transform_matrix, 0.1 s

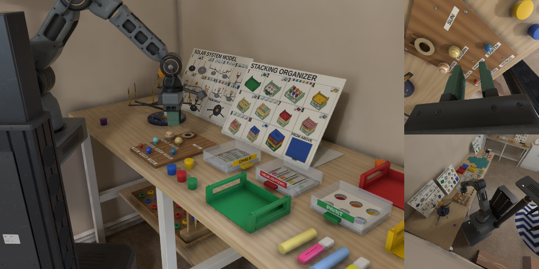R 100 -443 882, 0 0 -100, -100 5 0, 27. Base. Camera -1048 -607 1285, 93 6 -37, 5 -100 -2
matrix: -0.045 -0.999 0.004 0.100 -0.999 0.045 0.002 -0.443 -0.002 -0.004 -1.000 0.882; gripper: 0.027
base: 0.000 0.000 0.000

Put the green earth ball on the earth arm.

matrix: -0.045 -0.999 -0.001 0.070 -0.999 0.045 0.001 -0.441 -0.001 0.001 -1.000 0.855
